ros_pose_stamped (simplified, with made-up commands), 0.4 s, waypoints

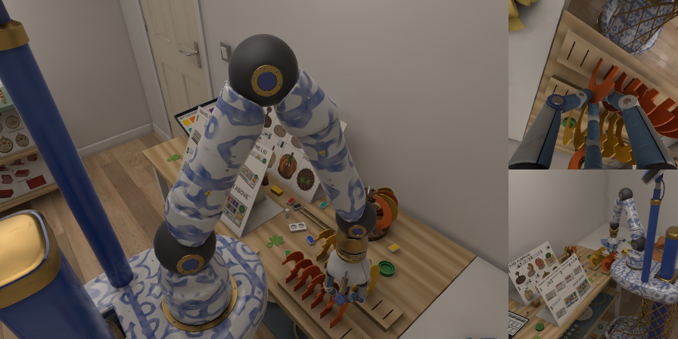R 339 -160 111, 2 0 -100, -1 100 0, 6, tips 0 -11 147, 9 6 147, -10 6 147. Base. Camera -58 -426 821, 44 67 -60, 80 -59 -6
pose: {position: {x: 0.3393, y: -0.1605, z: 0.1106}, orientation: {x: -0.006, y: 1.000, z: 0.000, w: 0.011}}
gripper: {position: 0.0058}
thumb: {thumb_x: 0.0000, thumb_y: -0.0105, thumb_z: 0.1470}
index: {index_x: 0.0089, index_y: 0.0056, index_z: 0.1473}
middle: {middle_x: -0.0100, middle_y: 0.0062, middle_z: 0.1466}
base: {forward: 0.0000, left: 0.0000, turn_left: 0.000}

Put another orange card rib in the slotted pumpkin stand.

gripper: {position: 0.0078}
thumb: {thumb_x: 0.0000, thumb_y: 0.0128, thumb_z: 0.1321}
index: {index_x: -0.0191, index_y: -0.0114, index_z: 0.1244}
middle: {middle_x: 0.0156, middle_y: -0.0094, middle_z: 0.1260}
base: {forward: 0.0000, left: 0.0001, turn_left: 0.000}
